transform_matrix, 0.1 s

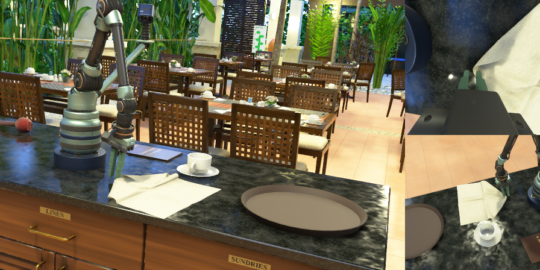R 195 -88 20, -19 9 -98, 97 -13 -20, 16. Camera 968 -1354 492, -35 91 -21, 92 37 8
matrix: 0.147 0.971 -0.189 0.195 0.987 -0.133 0.085 -0.088 0.057 -0.199 -0.978 0.020; gripper: 0.016

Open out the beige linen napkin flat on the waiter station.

matrix: 0.148 0.967 -0.206 0.190 0.987 -0.131 0.094 -0.087 0.064 -0.217 -0.974 0.021; gripper: 0.020
